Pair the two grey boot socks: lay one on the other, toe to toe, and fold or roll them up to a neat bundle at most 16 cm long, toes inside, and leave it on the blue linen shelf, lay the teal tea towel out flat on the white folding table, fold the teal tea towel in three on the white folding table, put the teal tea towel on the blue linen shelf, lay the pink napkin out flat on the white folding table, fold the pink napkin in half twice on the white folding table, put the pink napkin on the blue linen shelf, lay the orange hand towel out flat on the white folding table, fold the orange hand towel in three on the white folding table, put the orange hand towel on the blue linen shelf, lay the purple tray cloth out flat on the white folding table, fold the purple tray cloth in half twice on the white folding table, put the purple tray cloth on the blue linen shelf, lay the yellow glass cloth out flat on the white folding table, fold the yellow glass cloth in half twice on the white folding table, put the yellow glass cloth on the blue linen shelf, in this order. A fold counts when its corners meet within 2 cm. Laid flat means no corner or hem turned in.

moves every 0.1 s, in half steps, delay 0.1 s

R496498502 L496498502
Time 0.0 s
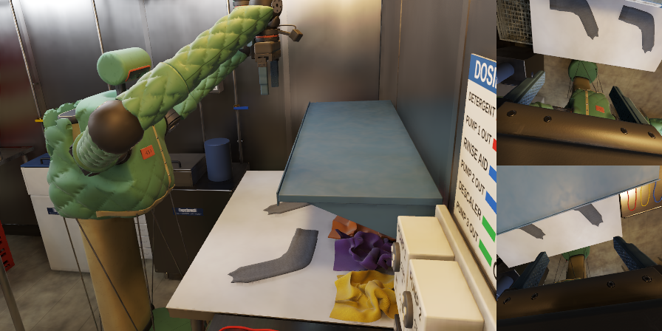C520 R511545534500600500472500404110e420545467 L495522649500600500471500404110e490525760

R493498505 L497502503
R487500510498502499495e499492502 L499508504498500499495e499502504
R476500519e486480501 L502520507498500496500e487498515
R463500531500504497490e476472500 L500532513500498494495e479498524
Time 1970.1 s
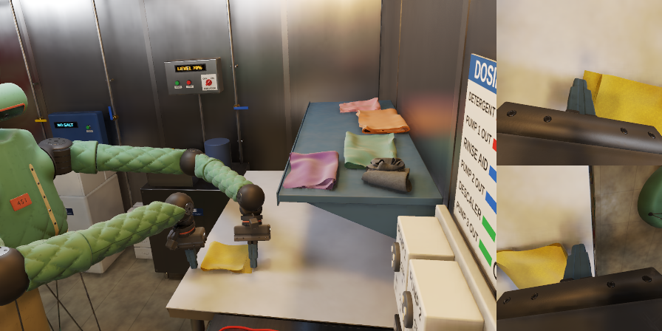C520 R442680527509600504401508511000e359608427 L489680522497591459401503514000e428633655

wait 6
R500498503
R505500504
R507500504
R510500503
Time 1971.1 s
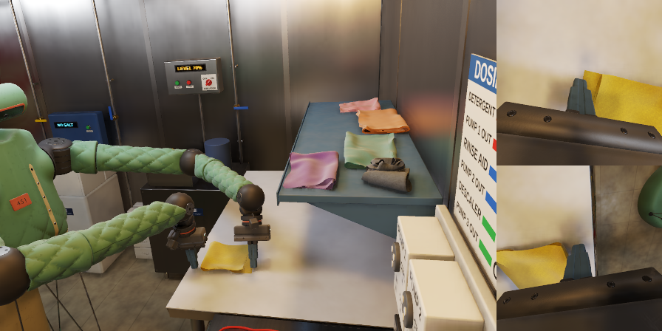C520 R443680528509600504401508511000e359609428 L489680522497591459401503514000e428633655

R512500505
R510500503501502498500
R507498501
R506496500500500500500
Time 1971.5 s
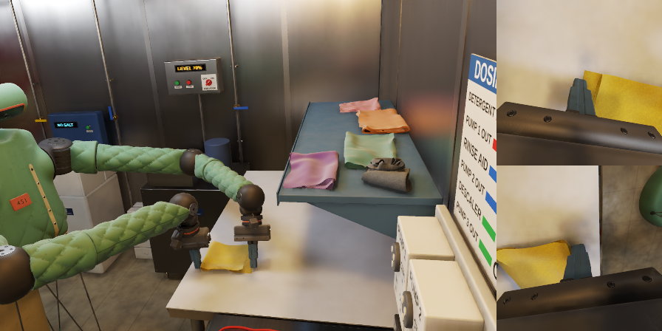C520 R445681528509599505401508512000e360609429 L489680522497591459401503514000e428633655

R504494501
R506494500
R504494498
R504494498 L497500500
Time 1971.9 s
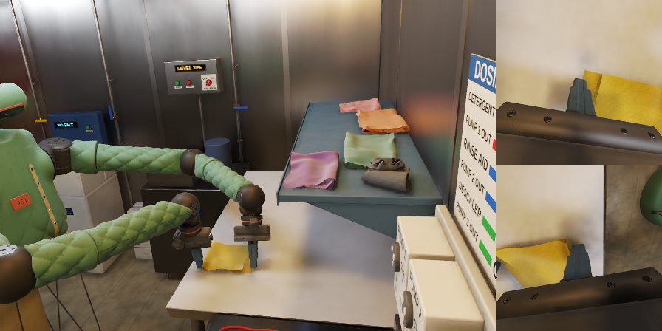C520 R447681528509599505401508512000e361609430 L489680522497591459401503514000e428633655

R501494498
R501494498
R503494500
R503494500
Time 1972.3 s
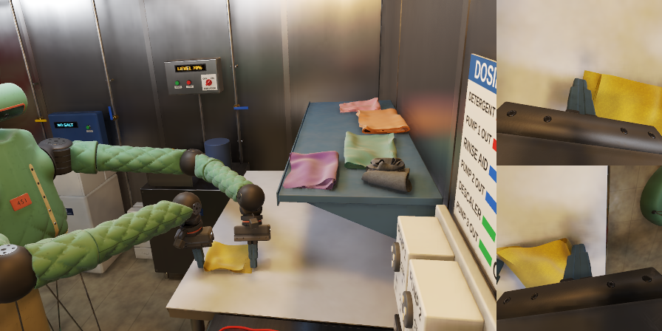C520 R448680528509599505401508512000e361609430 L489680522497591459401503514000e428633655

R501494498
R501494498
R501494498
L497502500
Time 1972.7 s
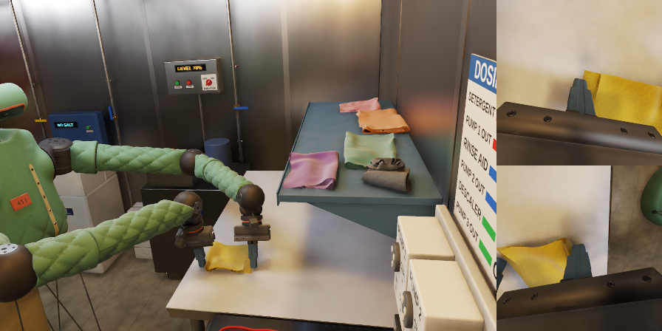C520 R449679528509599505401508512000e361609430 L489680522497591459401503514000e428633655

hold
hold
R502498501500500497500 L497500500
R503498500501500493500
R504496501502500491500 L497502500
